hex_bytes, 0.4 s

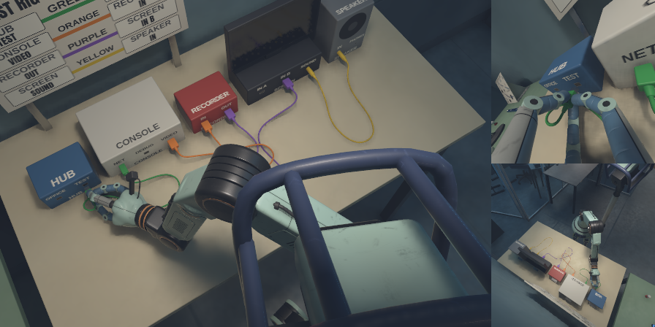R -394 1069 423, -87 23 43, 34 91 21, 6, tips 0 -14 147, 5 3 143, -12 7 146. Base. Camera 1113, -2 90 43, 100 2 0

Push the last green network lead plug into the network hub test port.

8118178208198167CBFFF8007C98238338238277CA81A824800800800
